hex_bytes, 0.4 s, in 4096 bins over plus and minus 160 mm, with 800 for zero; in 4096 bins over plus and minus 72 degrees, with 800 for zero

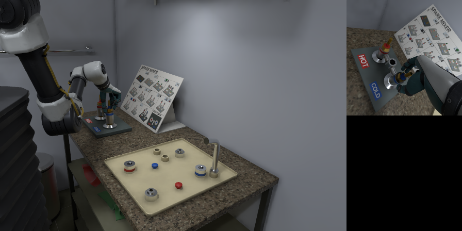R -285 394 1091, 0 100 -1, 35 0 94, 44, tips 15 17 125, 24 76 126, 6 76 125, -10 41 64, -22 40 57. Base. Camera 512, 2 36 93, 100 -5 0

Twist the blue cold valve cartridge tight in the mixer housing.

8017F98027FC7FD2E48CB8008008008008008008008008008017F880D7FE800814800800800
